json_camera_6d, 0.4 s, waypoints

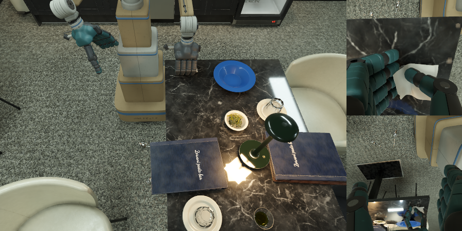R -356 -305 1046, 35 52 78, 11 -85 51, 156, tips 0 -96 181, 43 93 184, 14 93 184, -14 93 184, -43 93 184. L 63 -262 1164, -2 59 81, -4 -81 59, 10, tips 0 14 174, 43 -21 181, 14 -21 181, -14 -21 181, -43 -21 181. Camera 1630, 2 -51 -86
{"right": {"position": [-0.356, -0.305, 1.046], "rotation": [-0.930, 0.089, 0.356, 0.115, -0.851, 0.512], "gripper": 0.156, "thumb": [0.000, -0.096, 0.181], "index": [0.043, 0.093, 0.184], "middle": [0.014, 0.093, 0.184], "ring": [-0.014, 0.093, 0.184], "little": [-0.043, 0.093, 0.184]}, "left": {"position": [0.063, -0.262, 1.164], "rotation": [-0.999, 0.016, -0.039, -0.036, -0.805, 0.592], "gripper": 0.010, "thumb": [0.000, 0.014, 0.174], "index": [0.043, -0.021, 0.181], "middle": [0.014, -0.021, 0.181], "ring": [-0.014, -0.021, 0.181], "little": [-0.043, -0.021, 0.181]}}

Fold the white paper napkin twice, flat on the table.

{"right": {"position": [-0.357, -0.305, 1.046], "rotation": [-0.934, 0.087, 0.347, 0.114, -0.847, 0.519], "gripper": 0.156, "thumb": [0.000, -0.096, 0.181], "index": [0.043, 0.093, 0.184], "middle": [0.014, 0.093, 0.184], "ring": [-0.014, 0.093, 0.184], "little": [-0.043, 0.093, 0.184]}, "left": {"position": [0.063, -0.270, 1.166], "rotation": [-0.999, 0.016, -0.039, -0.039, -0.686, 0.726], "gripper": 0.006, "thumb": [0.000, 0.015, 0.177], "index": [0.043, -0.018, 0.181], "middle": [0.014, -0.018, 0.181], "ring": [-0.014, -0.018, 0.181], "little": [-0.043, -0.018, 0.181]}}
